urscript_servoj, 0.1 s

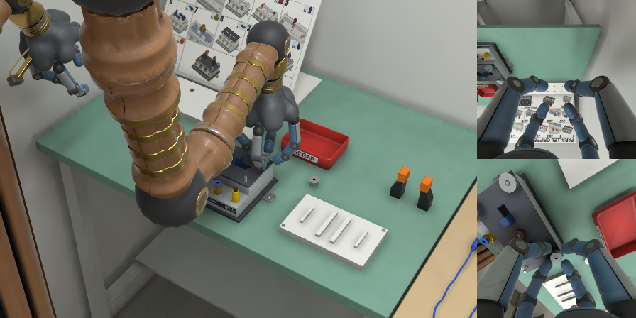R joints -30 9 11 91 -2 -99 85, 571 -55 80, 1 0 -100, 42 -91 0, 32, tips 0 -25 179, 25 0 179, 0 26 179, -26 0 178. L joints 9 -37 3 144 3 -79 -48, 380 304 221, 46 6 -88, -72 61 -33, 50, tips 0 35 179, 35 0 179, 0 -35 179, -34 0 179. Torso joints 646. Base. Camera -348 -800 1102, 56 50 -66, 67 -74 0
servoj([-0.5295, 0.1510, 0.1883, 1.5870, -0.0331, -1.7288, 1.4795]) # right
rq_move(214) # right
set_thumb([0.000, -0.025, 0.179]) # right
set_index([0.025, 0.000, 0.179]) # right
set_middle([0.000, 0.026, 0.179]) # right
set_ring([-0.026, 0.000, 0.178]) # right
servoj([0.1611, -0.6397, 0.0514, 2.5082, 0.0571, -1.3827, -0.8365]) # left
rq_move(190) # left
set_thumb([0.000, 0.035, 0.179]) # left
set_index([0.035, 0.000, 0.179]) # left
set_middle([0.000, -0.035, 0.179]) # left
set_ring([-0.034, 0.000, 0.179]) # left
set_torso([0.646])
set_base([0.000, 0.000, 0.0000])

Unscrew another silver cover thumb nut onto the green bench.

servoj([-0.5569, 0.1515, 0.2191, 1.5869, -0.0384, -1.7265, 1.8950]) # right
set_index([0.025, 0.000, 0.178]) # right
set_ring([-0.025, 0.000, 0.178]) # right
rq_move(191) # left
set_thumb([0.000, 0.034, 0.178]) # left
set_index([0.035, 0.000, 0.178]) # left
set_middle([0.000, -0.034, 0.178]) # left
set_ring([-0.034, 0.000, 0.178]) # left
